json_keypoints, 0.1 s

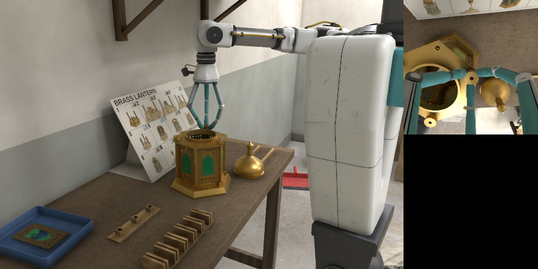R 545 -316 177, 0 0 -100, -42 -91 0, 19, tips 0 -15 198, 14 8 199, -14 8 199. Base. Camera -82 499 511, 59 -74 -33, -79 -62 -1
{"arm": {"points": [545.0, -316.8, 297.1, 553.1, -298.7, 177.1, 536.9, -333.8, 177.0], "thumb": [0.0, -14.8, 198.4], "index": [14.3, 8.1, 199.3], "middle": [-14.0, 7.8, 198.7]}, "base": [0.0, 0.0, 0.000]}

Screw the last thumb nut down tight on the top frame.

{"arm": {"points": [544.2, -317.2, 298.2, 550.2, -298.5, 178.2, 539.4, -336.1, 178.2], "thumb": [0.0, -15.8, 198.5], "index": [15.8, 8.2, 199.4], "middle": [-14.5, 8.8, 198.7]}, "base": [0.0, -0.1, 0.000]}
